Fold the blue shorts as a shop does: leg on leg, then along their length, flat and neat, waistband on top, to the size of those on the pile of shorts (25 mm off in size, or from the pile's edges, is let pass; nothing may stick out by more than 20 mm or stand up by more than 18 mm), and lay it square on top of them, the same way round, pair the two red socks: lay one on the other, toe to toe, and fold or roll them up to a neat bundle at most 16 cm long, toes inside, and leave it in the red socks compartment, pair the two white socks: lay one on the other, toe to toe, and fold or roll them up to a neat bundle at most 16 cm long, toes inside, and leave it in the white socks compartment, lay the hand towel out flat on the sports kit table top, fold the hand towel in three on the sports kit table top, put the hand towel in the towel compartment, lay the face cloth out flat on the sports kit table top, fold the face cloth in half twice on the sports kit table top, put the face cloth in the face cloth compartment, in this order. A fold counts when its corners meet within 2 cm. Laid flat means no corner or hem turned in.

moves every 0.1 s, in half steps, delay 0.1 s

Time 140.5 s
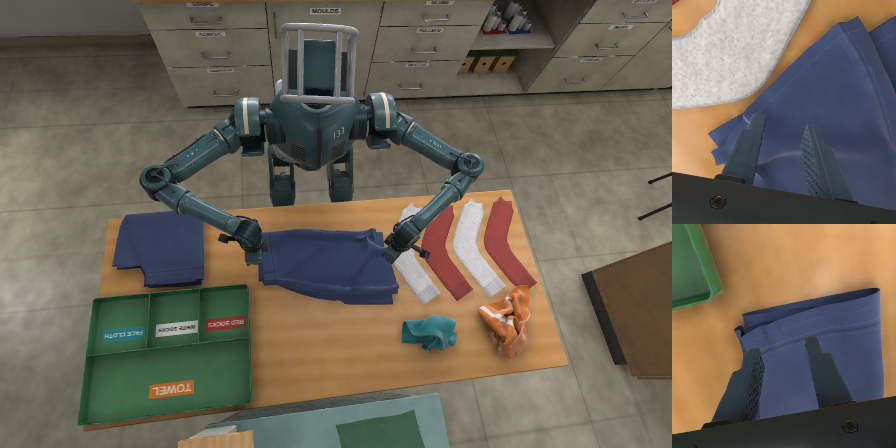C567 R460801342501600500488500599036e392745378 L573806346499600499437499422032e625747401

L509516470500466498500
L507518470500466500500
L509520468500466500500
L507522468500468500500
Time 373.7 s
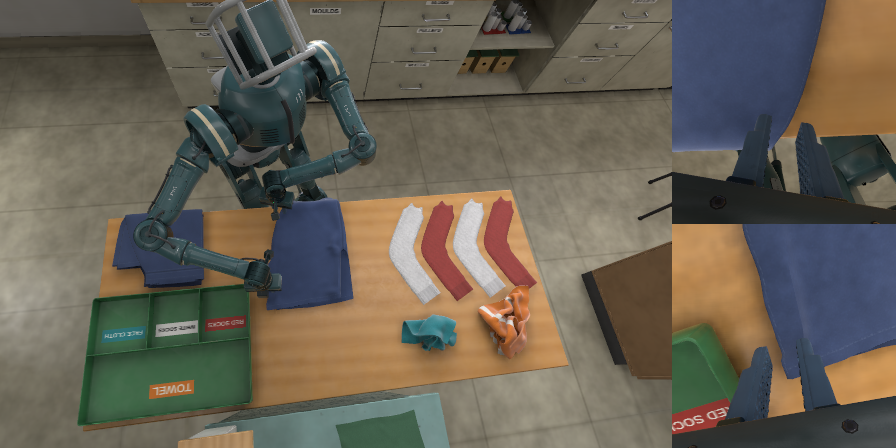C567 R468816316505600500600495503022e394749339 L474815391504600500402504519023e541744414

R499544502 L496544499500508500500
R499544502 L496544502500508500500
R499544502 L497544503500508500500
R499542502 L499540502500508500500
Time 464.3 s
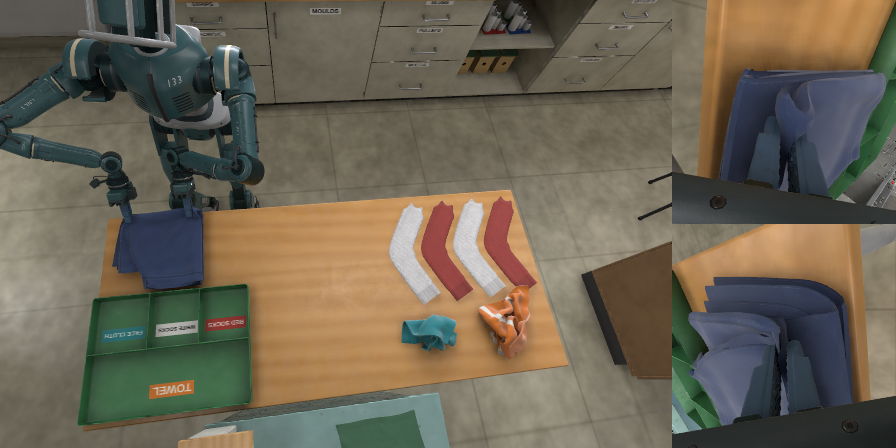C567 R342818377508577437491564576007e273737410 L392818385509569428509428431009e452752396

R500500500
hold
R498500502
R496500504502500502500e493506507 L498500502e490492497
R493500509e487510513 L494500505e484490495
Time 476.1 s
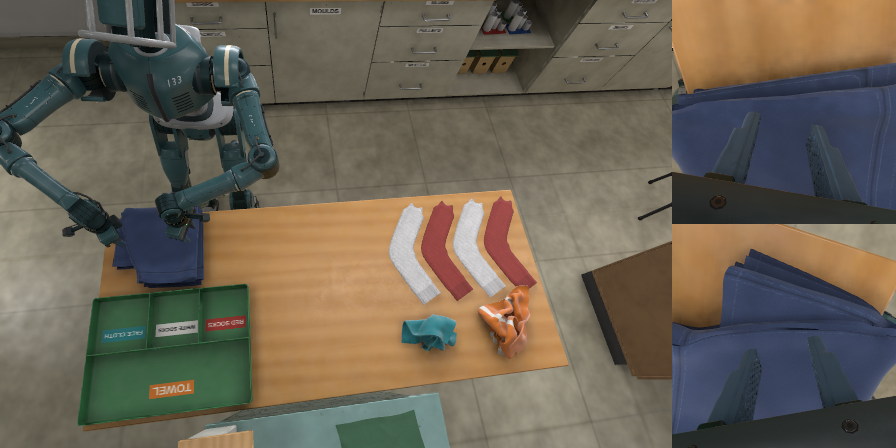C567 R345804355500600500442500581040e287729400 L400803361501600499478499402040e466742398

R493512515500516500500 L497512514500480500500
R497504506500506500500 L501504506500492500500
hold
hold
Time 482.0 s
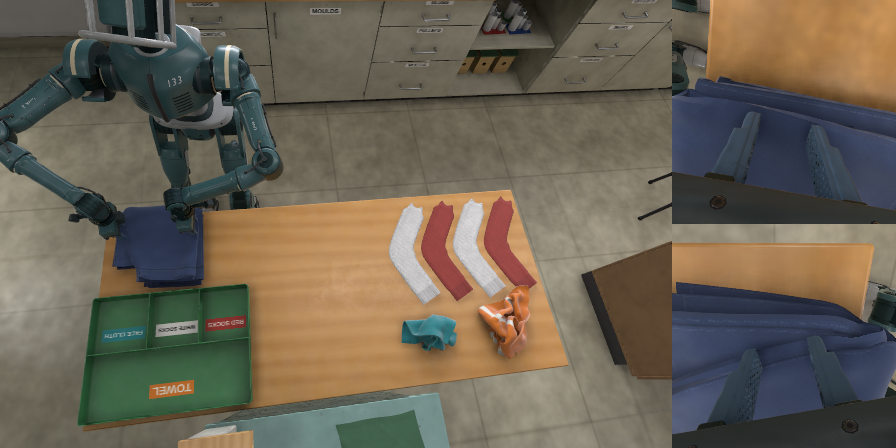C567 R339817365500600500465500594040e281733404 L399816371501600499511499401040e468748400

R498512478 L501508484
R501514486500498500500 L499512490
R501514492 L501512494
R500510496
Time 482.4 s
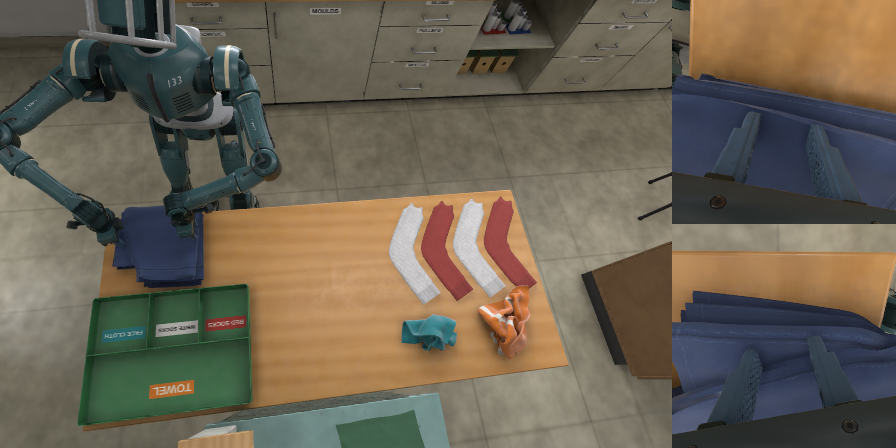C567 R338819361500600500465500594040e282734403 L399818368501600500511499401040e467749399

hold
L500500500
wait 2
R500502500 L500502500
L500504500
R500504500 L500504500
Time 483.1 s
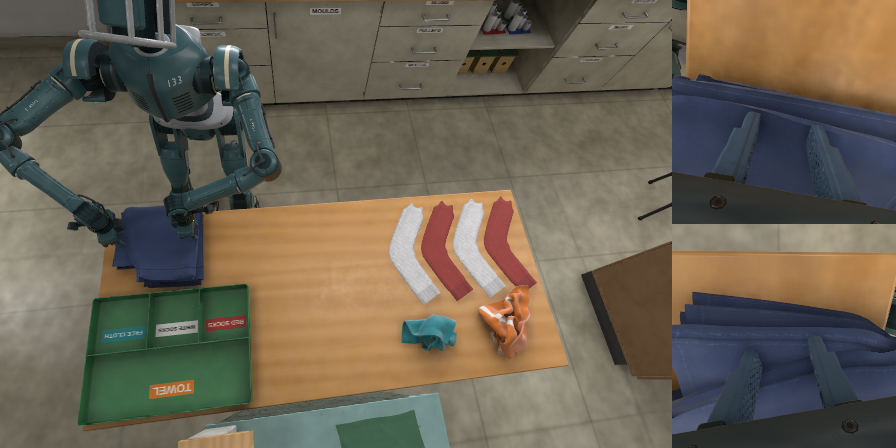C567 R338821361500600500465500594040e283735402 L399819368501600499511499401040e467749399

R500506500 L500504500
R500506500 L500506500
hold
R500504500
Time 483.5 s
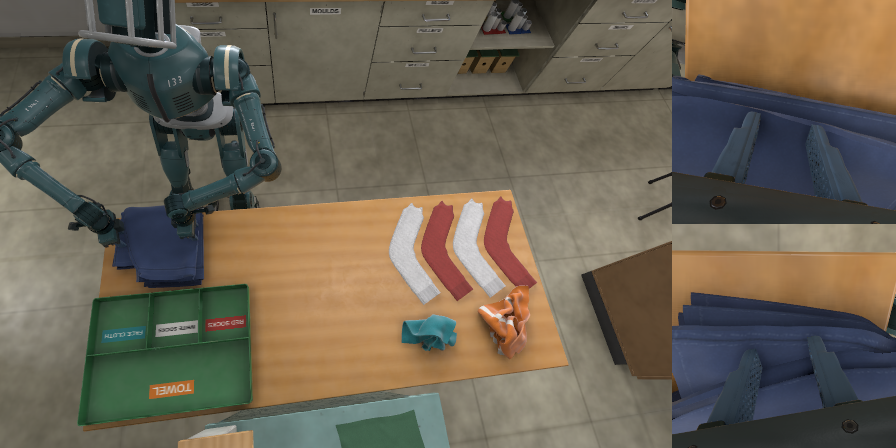C567 R338821361500600500465500594040e283736402 L399819368501600499511499401040e466750399

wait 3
R499504506 L500502502
R497504512 L500504504
R497504514 L501504506
R497504516 L499504508
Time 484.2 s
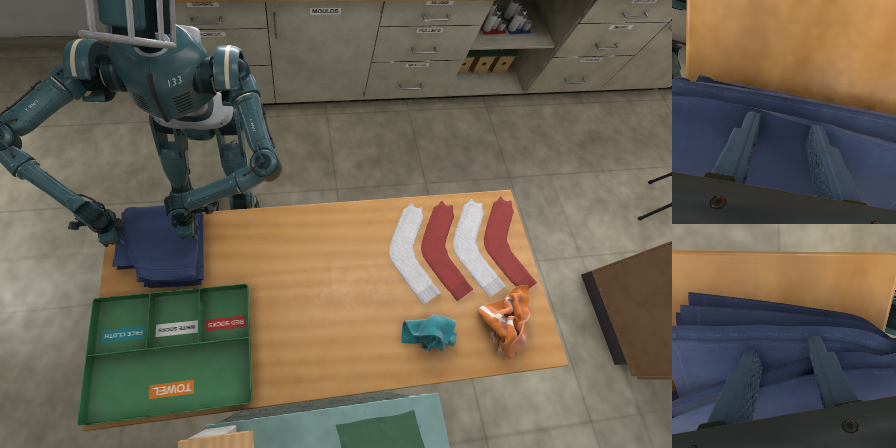C567 R338821362500600500465500594040e282736403 L399820369501600499511499401040e467750399

R497504516 L499502510
R498504518 L499502510
R498504518 L499504508
R498504518 L499504508
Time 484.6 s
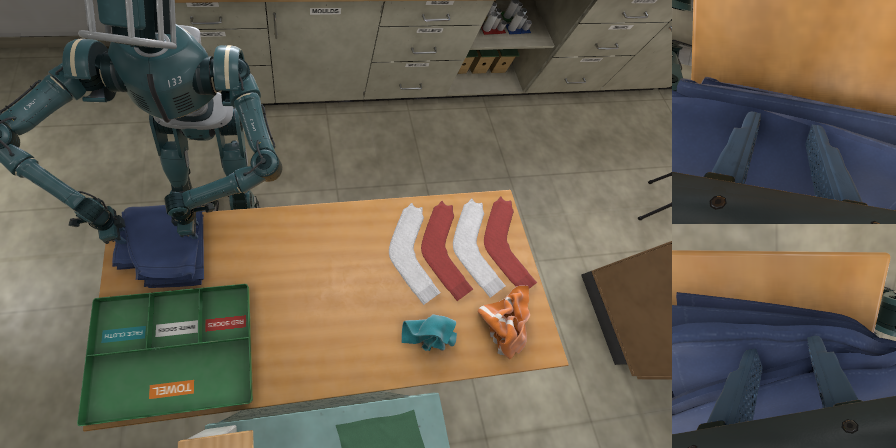C567 R338821365500600500465501594040e281735404 L399820370501600499511499401040e467750399

R498504518 L499504508
R496504518 L499502510
R496504518 L499504510
R497504516502500502500 L499504508
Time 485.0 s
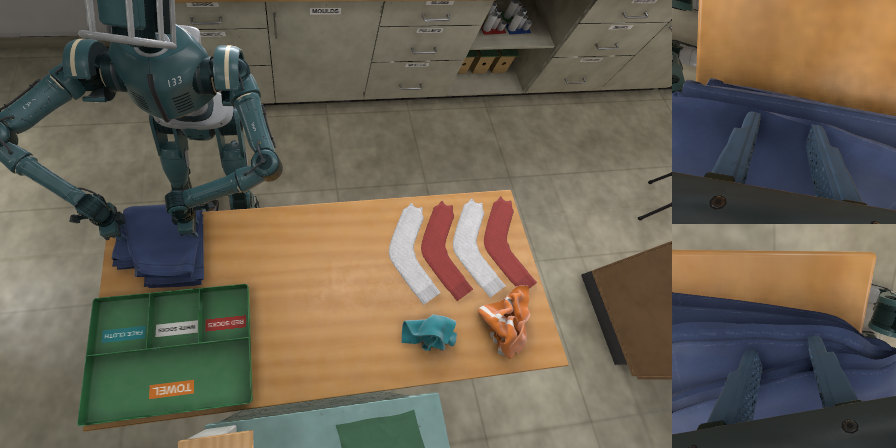C567 R338821368500600500465501594040e279735405 L399820372501600499511499401040e467750400

hold
R499504506
hold
hold
hold
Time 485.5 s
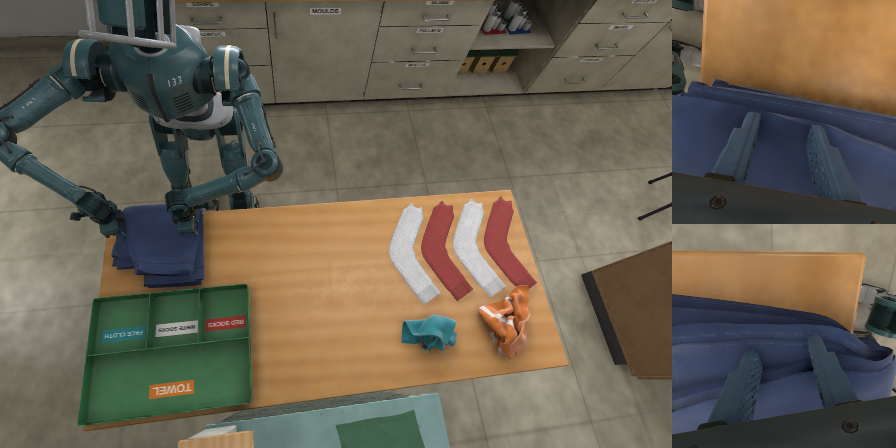C567 R337821369500600500465500594040e279735405 L399820372501600499511499401040e468750400

hold
R496492504 L500492502
R494476503 L502478504
R496464500498502500500 L500464502498500500500
R500456500496504498500 L498456502496500500500
R505452510492510497500 L493454509492500499500
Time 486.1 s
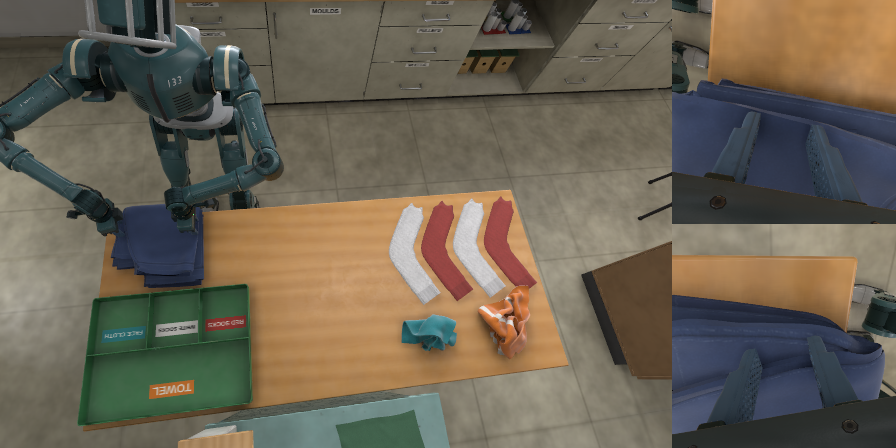C567 R336818370500600500465500594040e277733407 L399817373501600499511499401040e468748400

R510452521488514497500 L488454521488498499500
R513460529486516497500 L483458530486498499500
R511470531484516495500 L481468536486500497500
R509482535482516496500 L479482536482500498500
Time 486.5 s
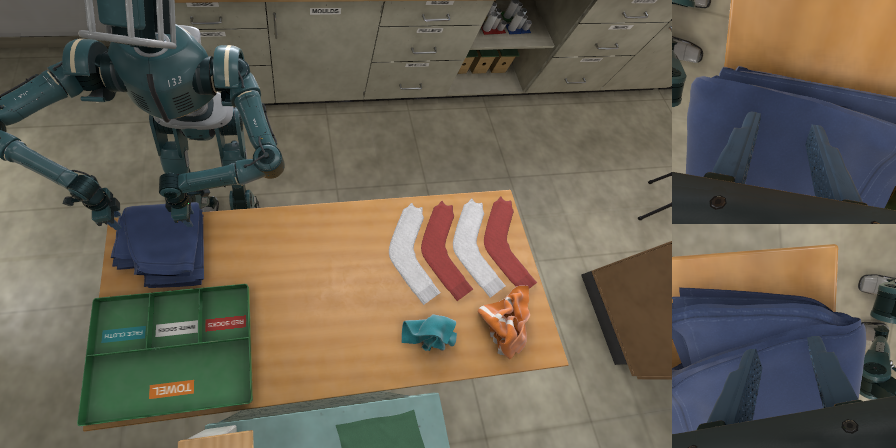C567 R338807373501600491474509596040e273729410 L397807377501600491512491401040e469744399

R505492538480514496500 L481494538480500498500
R502498542477510494500e478502524 L482498542478500496500
R500500542477508494500e478506524 L482496546478500496500
R499500536482508496500e481506518 L485498539482500498500
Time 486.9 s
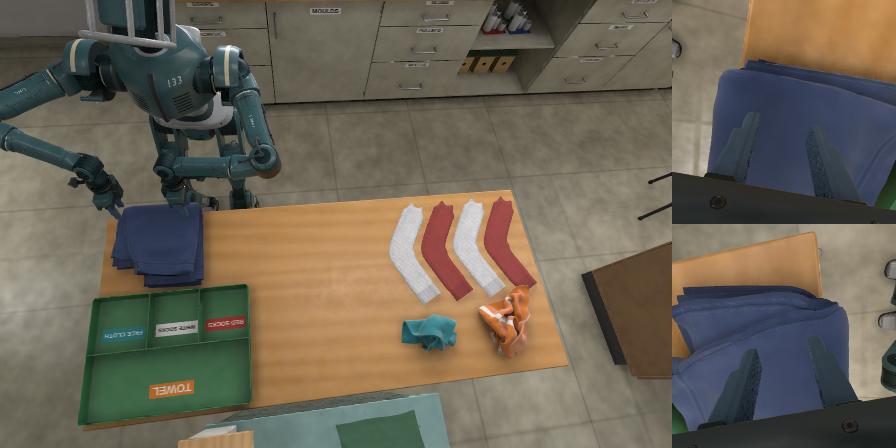C567 R340805381503597476484524596040e268728415 L393804385503597476512476404040e466742398

R498502528488506497500 L490500527486500499500
R499500514 L495502514
L499500506
hold
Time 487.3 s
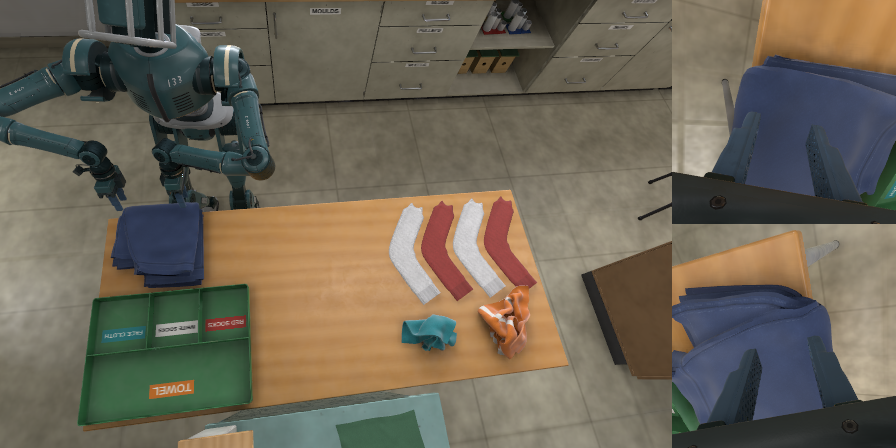C567 R339805387505594466488534593040e266730418 L390804392504594466512466407040e462742396

hold
hold
R502500502 B501499501
R504500502500502500500 L504500500 B500497502
R508502501 L508500499 B500495503
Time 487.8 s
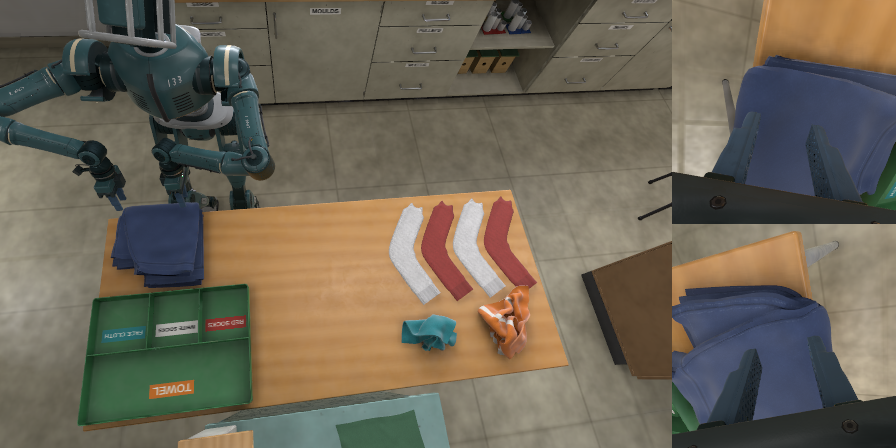C567 R339805387505594466488534593040e266730418 L390803392504594466512466407040e462742396

R510500503 L510500499500502498500 B500493504
R512500503500502500500 L512500499 B500490505
R514500503 L516500497500504500500 B499488506
R516500503500502500500 L518500499 B499487506
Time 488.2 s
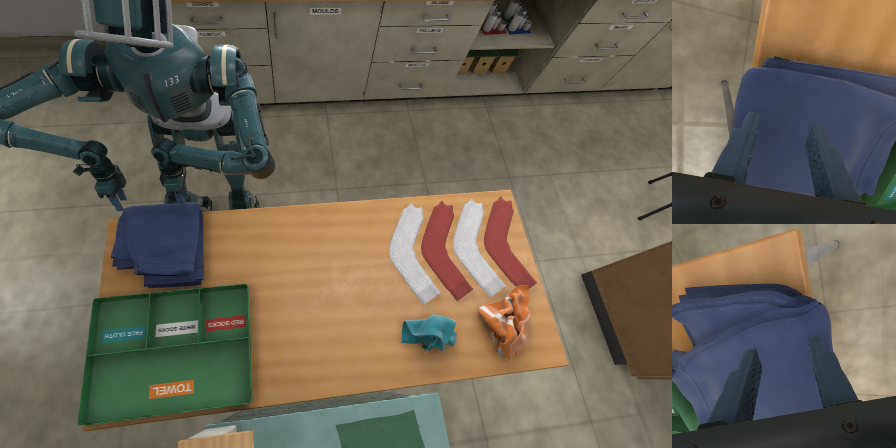C567 R340805387505594466488534593040e265730414 L391803391505594466512466407040e462742398

R518500505500504500500 L518500501500502500500 B499487507
R518500503 L520502499500504500500 B500486508
R520500503500502500500 L522502497 B500484509
R520500505500504500500 L520500499500504500500 B499484509
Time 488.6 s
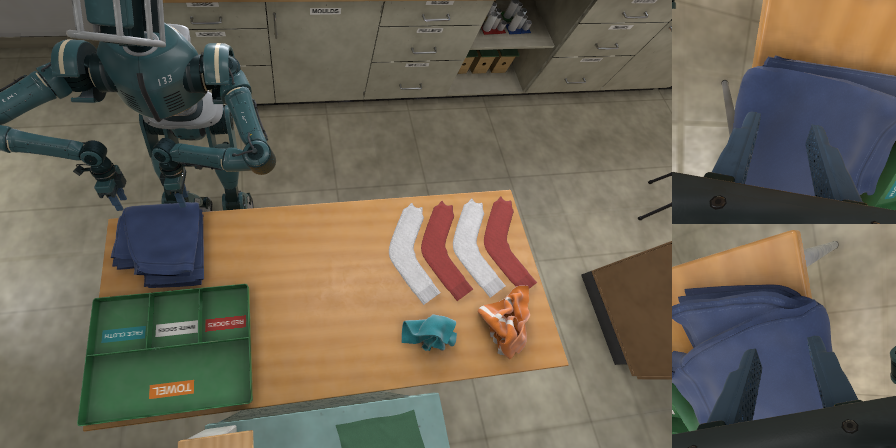C567 R340805387504594467489534593040e265730408 L391804392504594466511466407040e463742402

R520500505 L520500499 B499484509
R520500505500504500500 L522500499500502500500 B499484508
R520502503 L522500497500504500500 B499484508
R518502503500502500500 L518500497 B499485508
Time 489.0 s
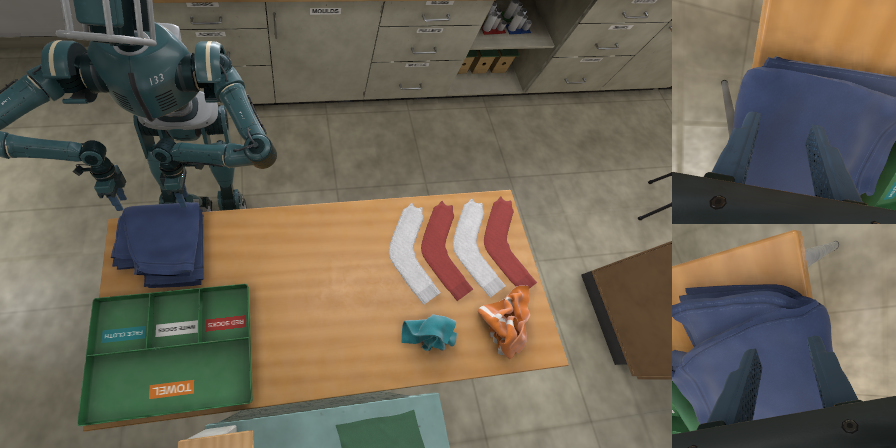C567 R339805387504594466489534593040e265731401 L391804392505594466512466407040e463741406

R518498504500502500500 L518500500500502500500 B500487508
R518498504500502500500 L518500500500502500500 B500488506
R514500504500502500500 L514500498 B500490505
R510502504500502500500 L510500498500502500500 B499491505
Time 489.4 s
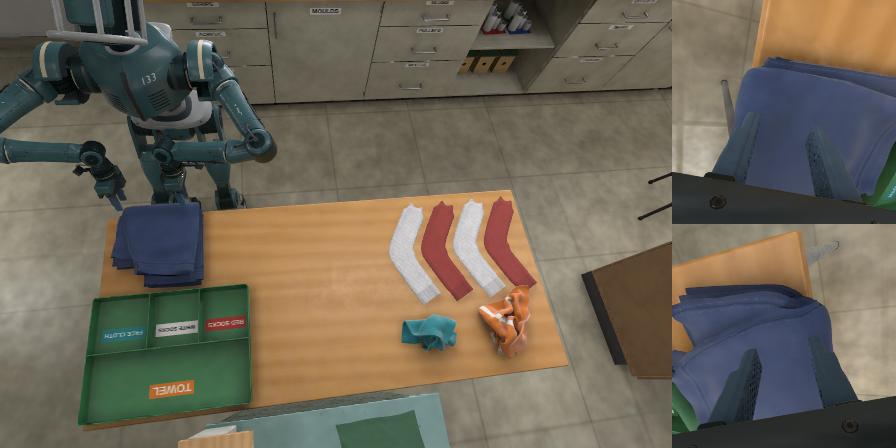C567 R340805387504594467488534593040e265731396 L391804392504594466512466407040e463740411

R508500502 L508500500500502500500 B499493504
R506500500 L508500500 B500495503
R504500500
Re502494498
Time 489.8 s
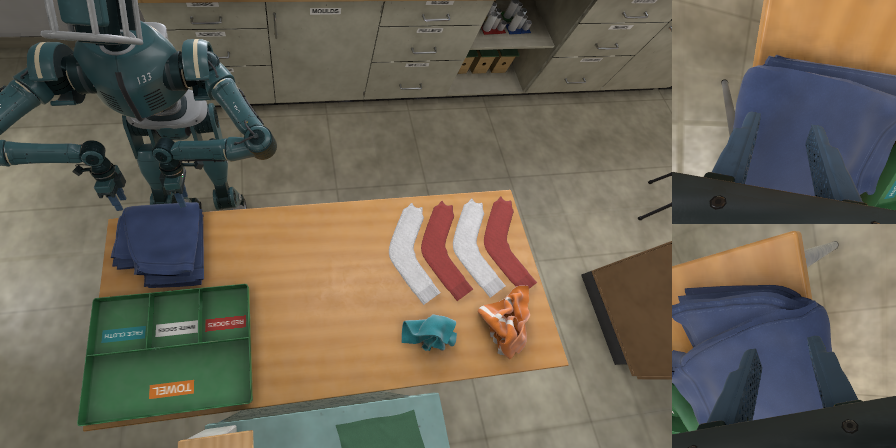C567 R339805387505594467488534593040e265732393 L390804392504594466512466407040e462740413

hold
hold
hold
R500502500500500500532 L500502500500500500532
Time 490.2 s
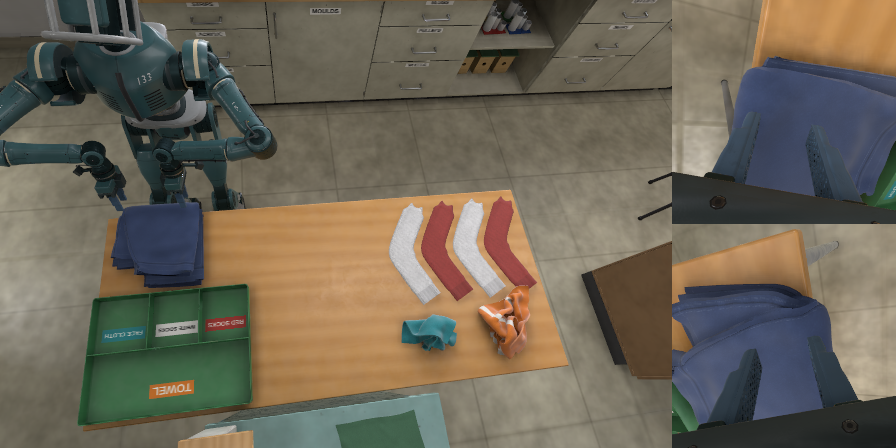C567 R340805387505594467488534593040e266731393 L391804392505594466512466407040e463740413

R500508506494500500500 L500508506494500500500
R500514510488500498500 L498516510490500498500
R500522514484500498500 L500522516484500498500
R500526514482502498500 L500524516480502498500
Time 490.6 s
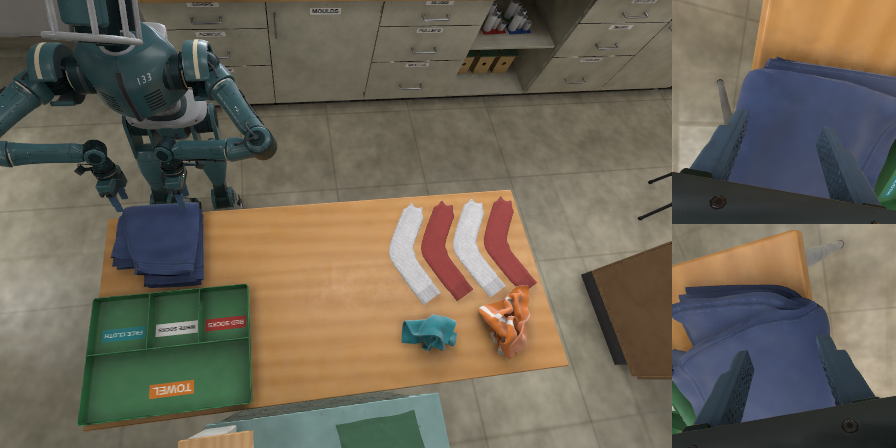C567 R340806388505593463488538592059e266733393 L391805393505593462512462408064e462741413

R502526514480502498500 L500526514478502498500
R504526508478500498500 L496526510478500496500
R502524504476500496500 L496524506478500496500
R502522500476500496500 L498522502478500498500
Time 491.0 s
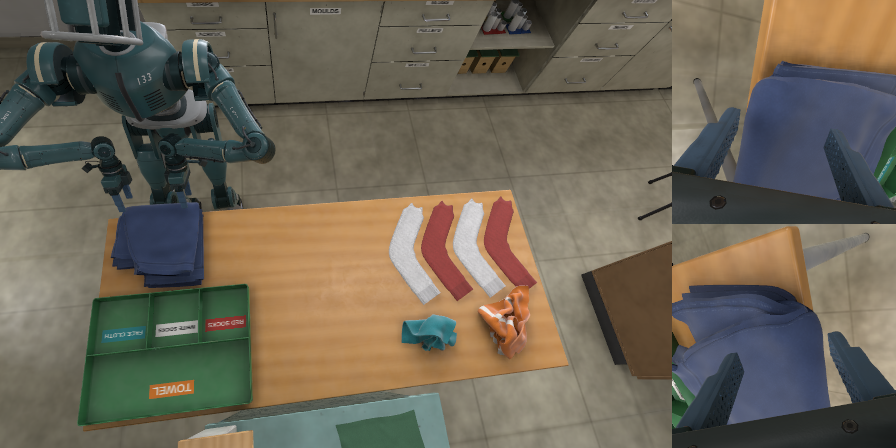C567 R340812390506586450489551586072e270740391 L390810395506586449510448415072e460747412

R502518498478500498500 L500520498478500498500
R502518494478500498500e530518492 L500518496478500498500e480520492
R502520492478500496500e568474474 L498520492478500498500e464498478
R502518486478500498500e614430463 L496518488480500498500e438458456
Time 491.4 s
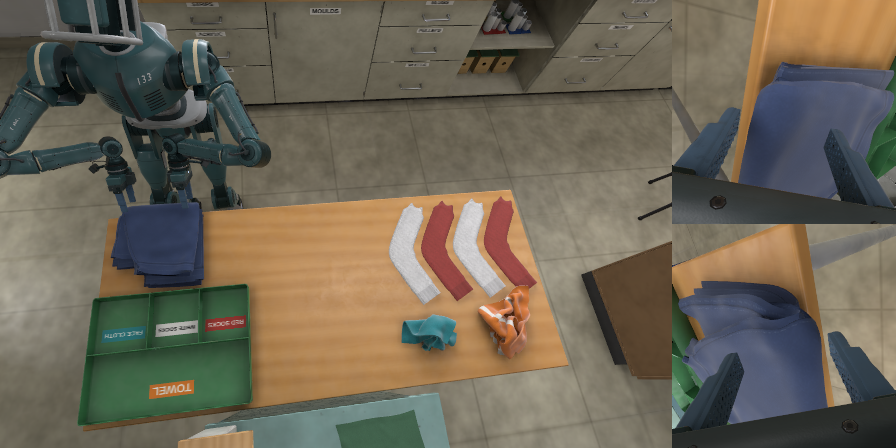C567 R340816390508576436491565576072e275746390 L390815395508576435509435425072e456753411

R500512484482500500500e612432473 L500514486484500498500e430446456
R498508486488502500500e580456488 L502508488488500498500e444456468
Re542480496 L502504494494500498500e470476484
hold
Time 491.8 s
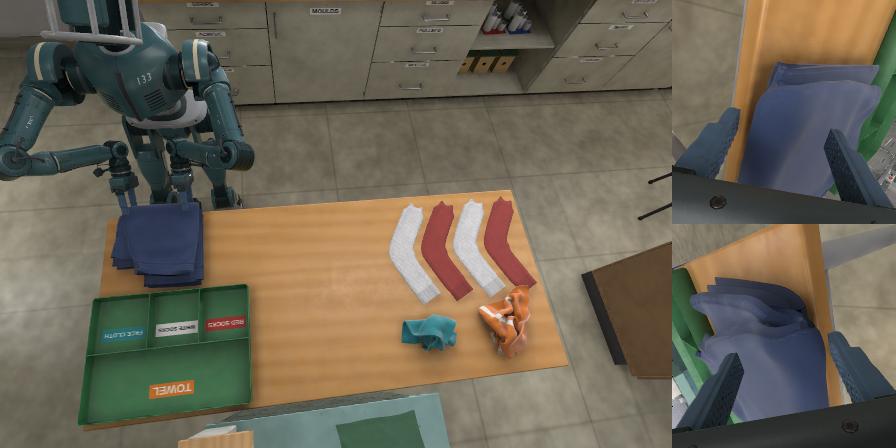C567 R340819387509567426492574567072e296735384 L390818393508567426508426433072e443745403

R500498500500500500500
hold
hold
hold
hold
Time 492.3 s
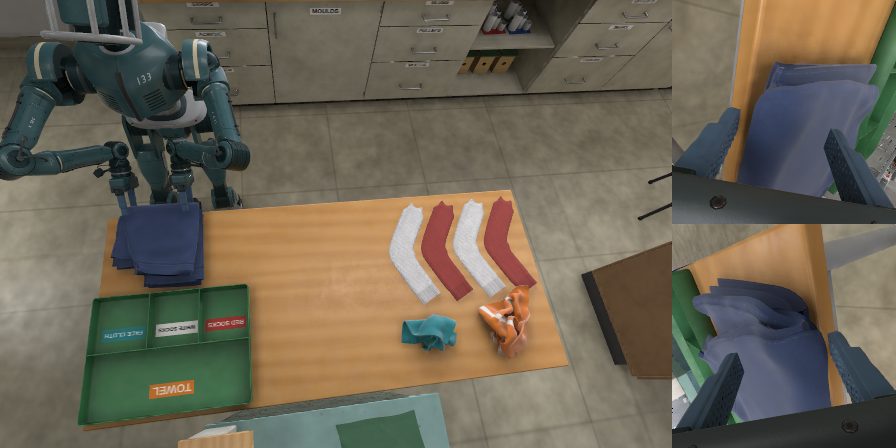C567 R340819387509567426492575566072e298734384 L390818393509567426508425434072e442743403

hold
R500500502
L500500502
hold
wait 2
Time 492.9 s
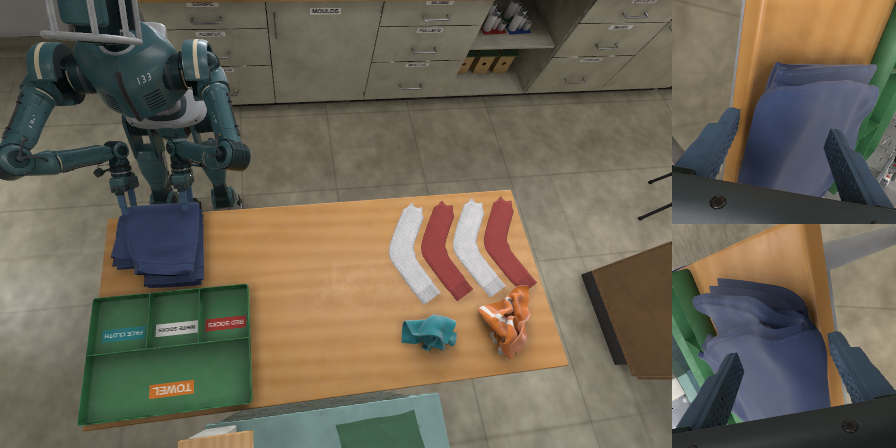C567 R340819387509567426492575566072e298734384 L390818393509567426508425434072e442744403

R500504496 L500502496
R502506492 L500506492
R502508490 L502508490
R502508492e504498500 L502508492e496500500
R500508492e508496498 L502506494e494496498
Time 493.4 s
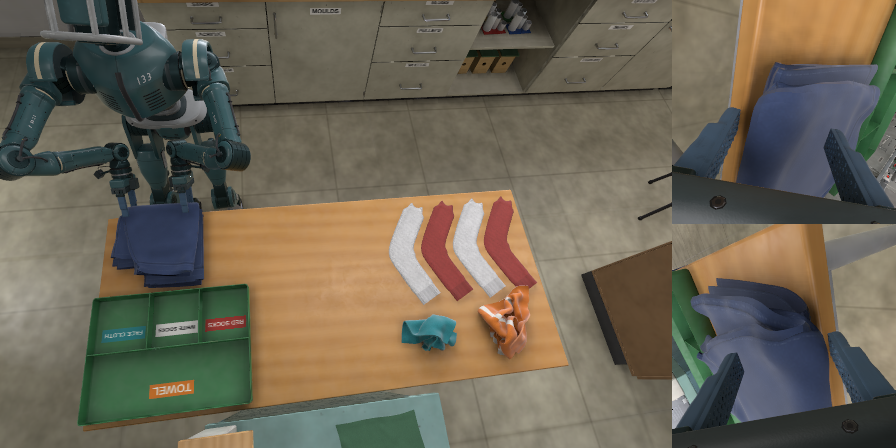C567 R341820386509567426492575566072e298734384 L390819392509567426508425434072e442744403

R500506492e506494498 L502504494e496494498
R500504494
hold
hold
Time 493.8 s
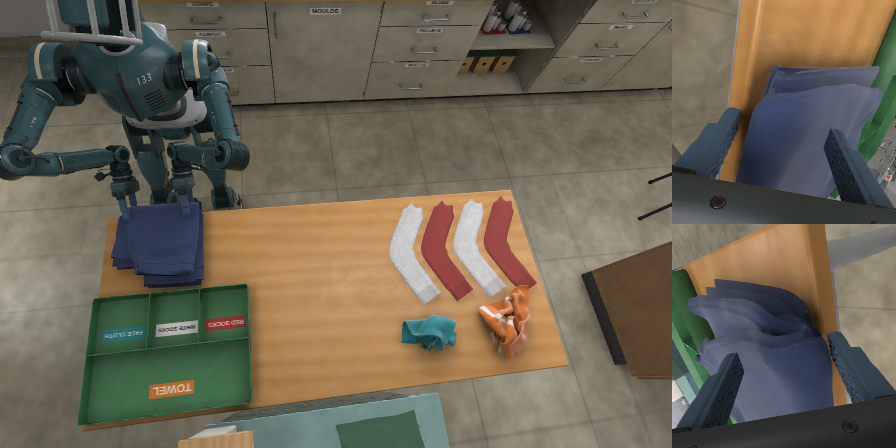C567 R341821384509567426492575566072e299734384 L390820391509567426508425434072e442743402

hold
R500500500500500500460 L500500500500500500460
R500500500500500500460 L500500500500500500460
R500500500500500500460 L500500500500500500460
R500500500500500500460 L500500500500500500460
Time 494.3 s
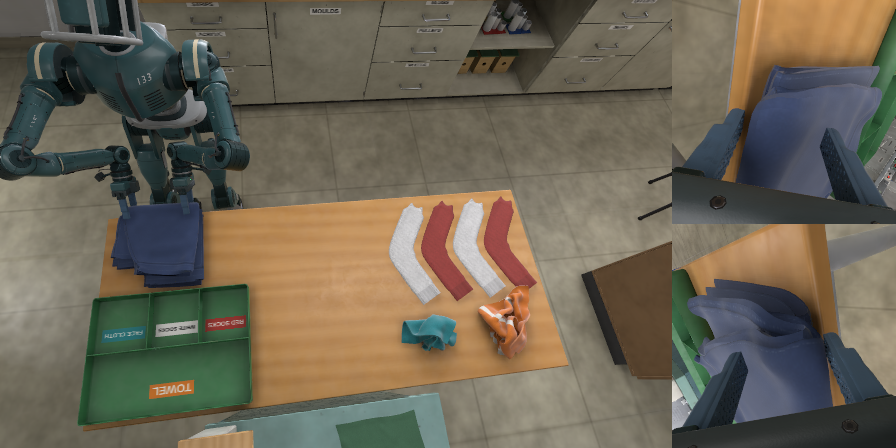C567 R341821384509567426492575566061e299734384 L390820391509567426508425434061e442743402

R500500500500500500460 L500500500500500500460
R500500500500500500490 L500500500500500500490
R500500500500500500490 L500500500500500500490
R500500500500500500490 L500500500500500500490
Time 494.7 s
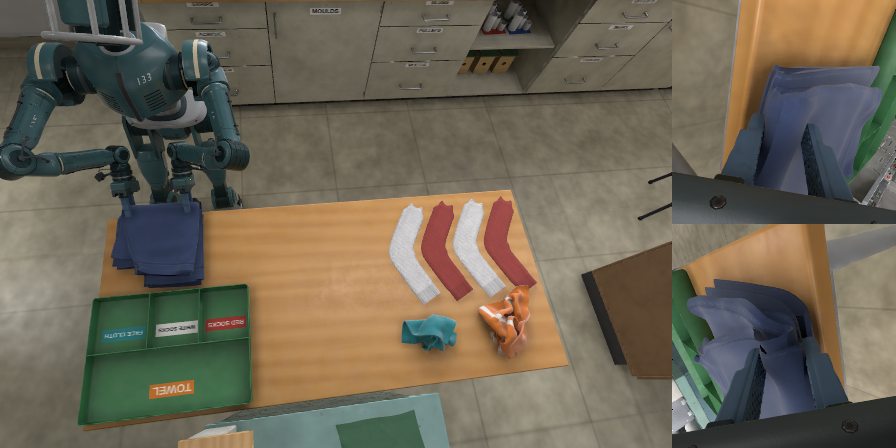C567 R341821384509567426492574566033e299734384 L390820391509567426508425434033e442743402

R500500500500500500490 L500500500500500500490
R500500498500500500490 L500500500500500500490
R500500500500500500491 L500500500500500500490
R500500500500500500493 L500500500500500500492
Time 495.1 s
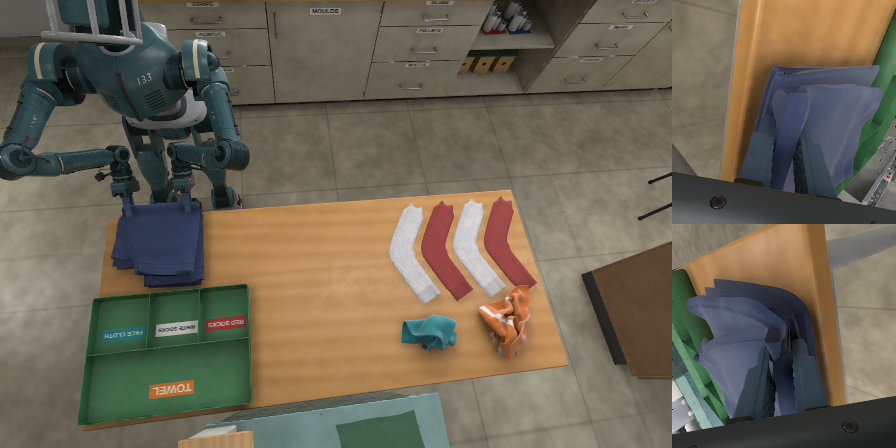C567 R341821384509567426492574566014e299734384 L390820391509566426508425434016e442743402

R500502500500500500494 L500502500500500500493
R500504500500500500495 L500502498500500500493
R498502500502500500495 L500498498500500500494
R498498500502500500495 L500492500500500500494
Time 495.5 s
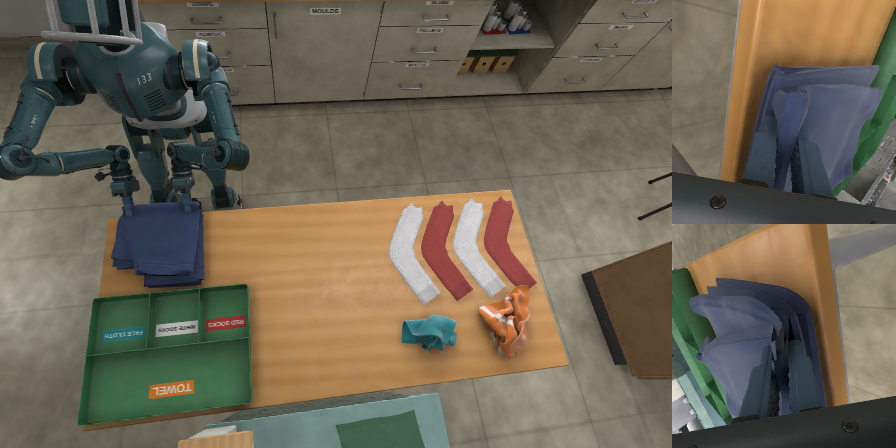C567 R341821384509566426492575566009e299734384 L390820391509566426508425434013e442743402

R498494502 L500490500
R498492502 L500490498
R500492502 L500490500
hold
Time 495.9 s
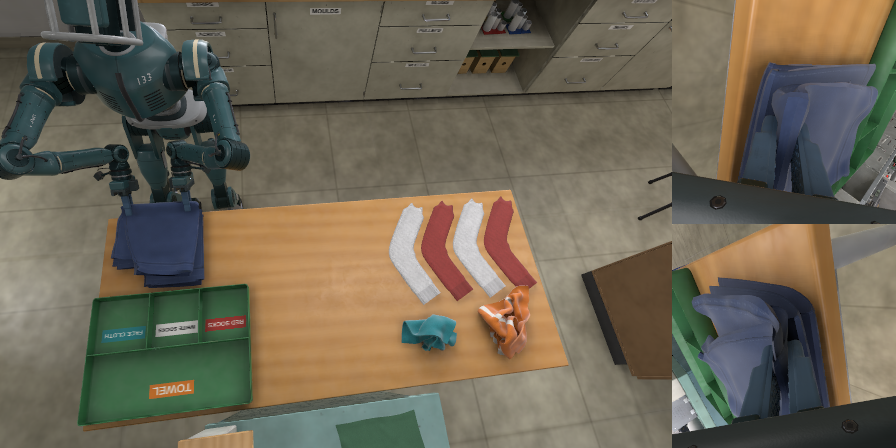C567 R341819384509566426492575566008e298732384 L390818390509566426508425434013e442742402

hold
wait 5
R500500498 L500500498
R502498494 L502500496
R502498490 L504500492
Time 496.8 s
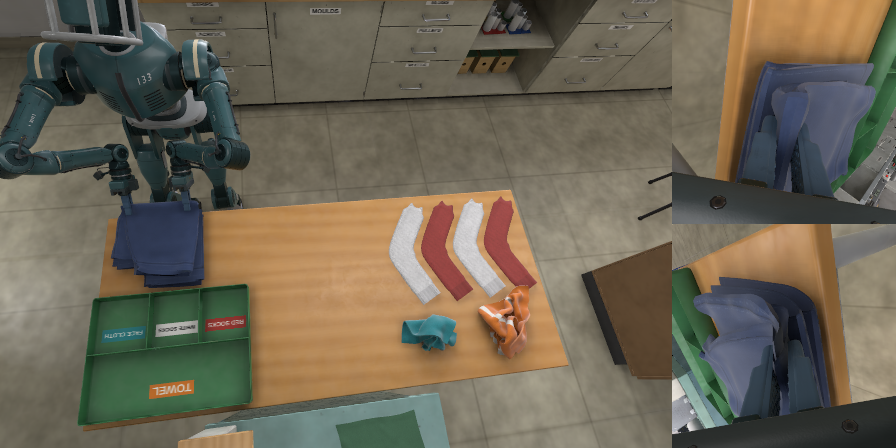C567 R341819384509567426492575566008e298732384 L390817391509566426508425434013e442741402

R502498488 L504502492
R504500488 L502502492
R504500488 L504500492
R504502488 L504500490
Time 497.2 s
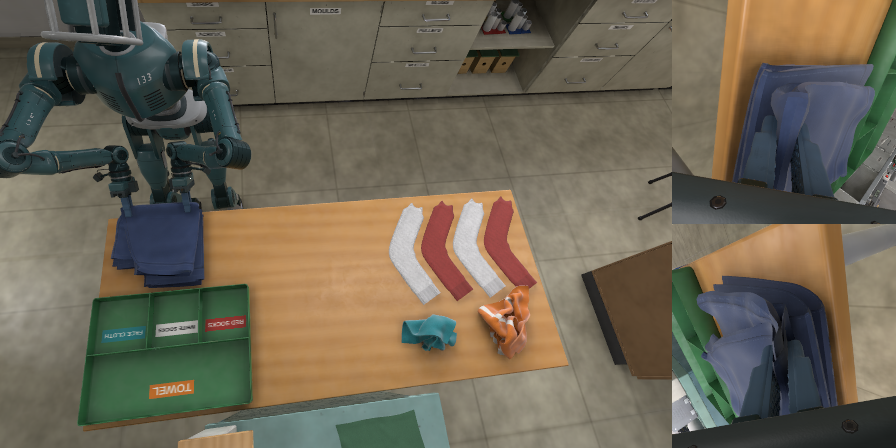C567 R341819382509567426492575566008e297731384 L391818389509566426508425434013e443741403

R504502488 L504500490
R504502488 L504502492
R504502488 L506502492
R504500490 L504500494
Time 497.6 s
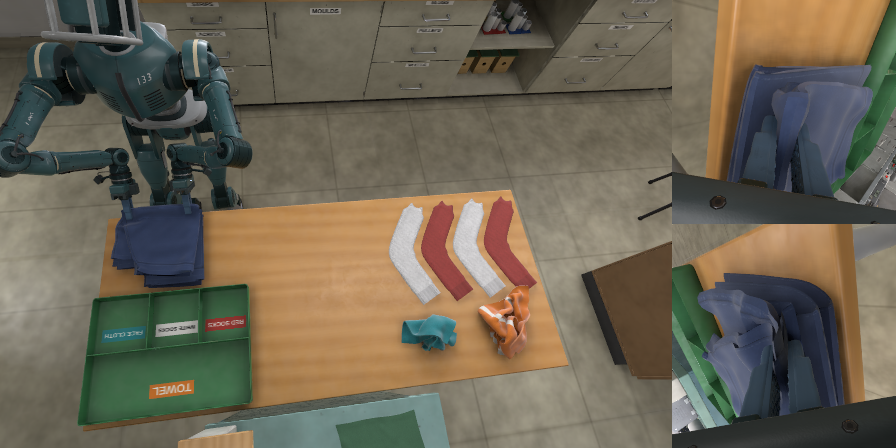C567 R342819380509567426492575566008e297730384 L391818387509566426508425434013e444740403

R502498492 L502500496
hold
hold
hold
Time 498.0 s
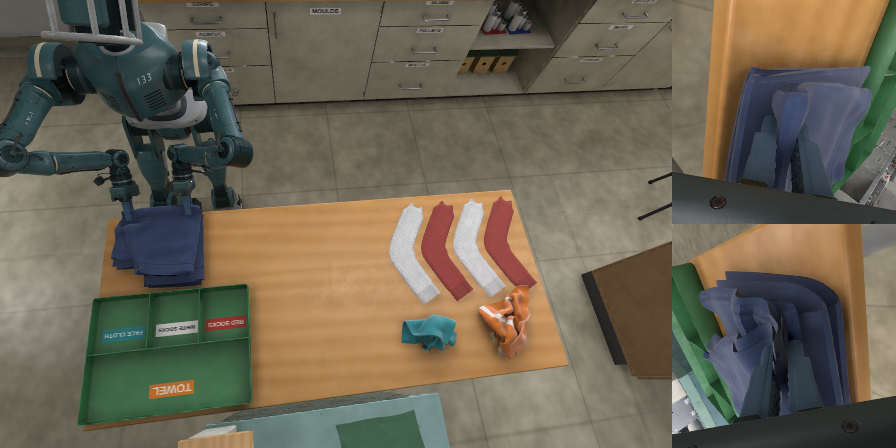C567 R343818379509567426492574566008e297729384 L392818387509566426508425434013e445739403

R500488498504500502500 L500488498504500500500
R500472498508500502500 L500474496508500502500
R500460498512500502500e468452508 L500462494514498502494
R502454496516500502500e450456512 L502456494516498502494
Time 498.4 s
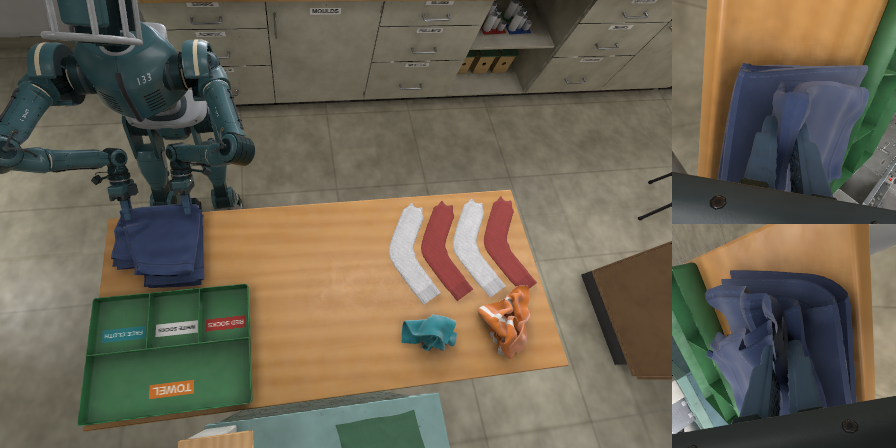C567 R343815378509570429491572569008e295726384 L392814386509569428508428431012e446736404

R502452492516500504500e442464514 L502452488516500502495
R500454488516500502500e442472518 L504454482516500502495
R502454482516500502500e442476520 L504458478516500502500
R502454478516500502500e448478520 L504458476516500502500
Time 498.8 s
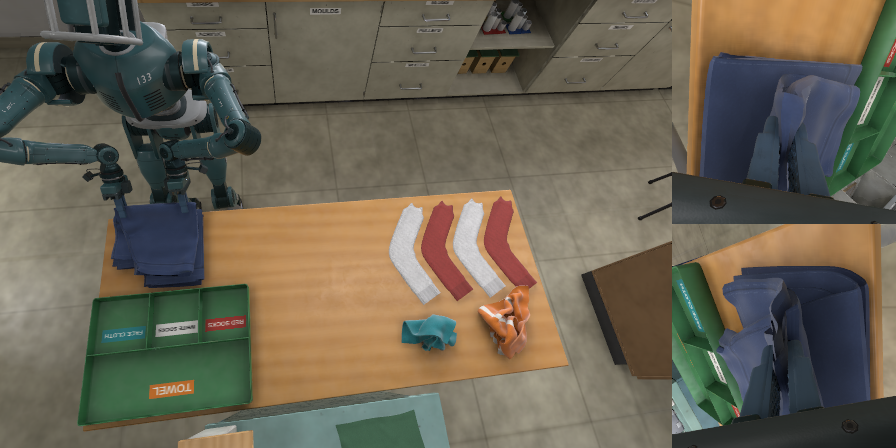C567 R343805376507578437490563577008e284718387 L393804383508578437510437423009e452725407

R502456474516500502500e462472520 L506458474516500502500
R502458472516500502500 L506458470516500502500
R502460472516500502500 L506456470516500502500
R502460472514500502500 L504456470514500500500
